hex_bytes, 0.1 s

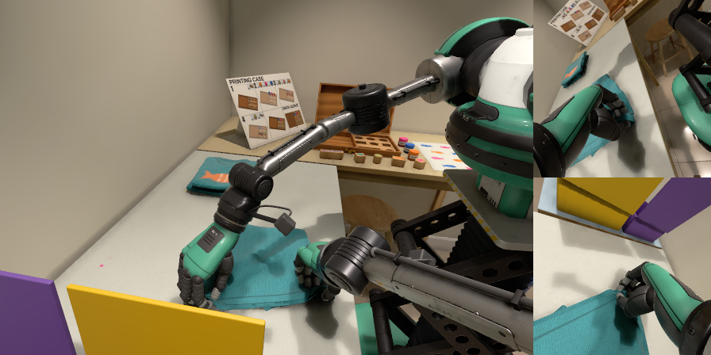R -78 426 335, 1 100 1, -71 1 -70, 0, tips 16 44 120, 21 59 123, 4 59 123, -13 61 122, -27 63 109. L 128 423 359, 0 100 6, 6 6 -100, 11, tips 15 -34 124, 21 -60 124, 4 -61 124, -13 -57 121, -28 -59 109. Base. Camera 438, 2 47 88, 100 -5 0

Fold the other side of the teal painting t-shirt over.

8037F9805800800800FFF80E8577D98027C87F08067E57F68007EB8008007EB8008007F3808800800800EF48067B87EA7FE82A7F88008137FB800800800800800800800800800
